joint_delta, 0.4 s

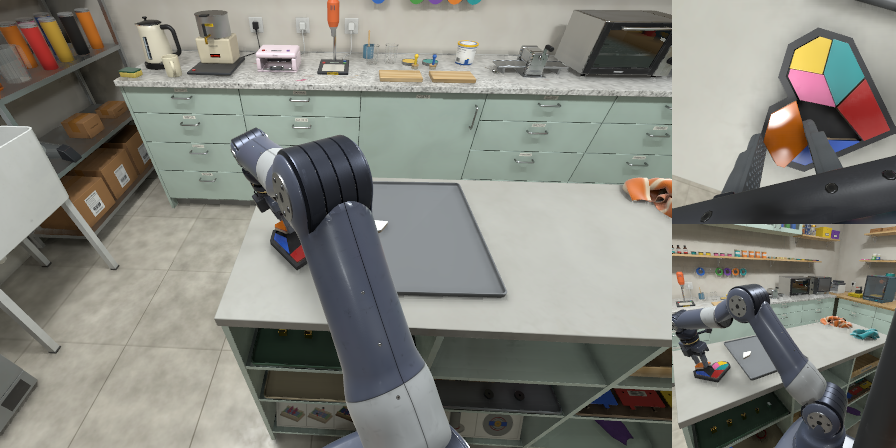R joints -8 48 56 -13 76 90, 634 34 50, 4 -22 -97, -98 -20 0, 42. Torso joints 418. Base. Head -20 42. Camera 20 125 590, 70 -26 -67, -34 -94 0

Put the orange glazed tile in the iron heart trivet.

R496503496500504513488 B500500500 E499500
